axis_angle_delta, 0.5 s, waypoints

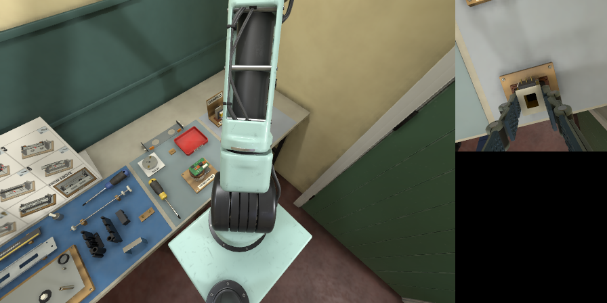R 277 -337 73, 0 0 -100, 1 -100 0, 35. Base. Camera -29 89 744, 39 -35 -85, -67 -74 0

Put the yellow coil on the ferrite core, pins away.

position: 0.0 0.0 -0.3; gripper: 2.7
base: 0.0 0.0 0.0
